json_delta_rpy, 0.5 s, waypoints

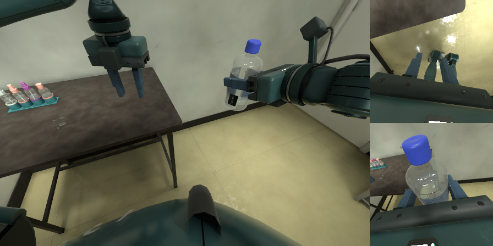R 458 -101 263, 77 53 -35, 57 -82 0, 63. L 412 170 239, 0 0 -100, -1 -100 0, 42. Base. Head 5 45. Camera 111 8 442, 70 6 -71, 9 -100 0

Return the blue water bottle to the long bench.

{"right": {"position": {"x": -0.2, "y": -0.6, "z": 0.4}, "grip": 0.48}, "left": {"position": {"x": -0.4, "y": -0.6, "z": 0.3}, "rotation": {"roll": 0.0, "pitch": -0.1, "yaw": 0.0}}, "base": {"forward": -42.1, "left": -78.8, "turn_left": -16.9}}
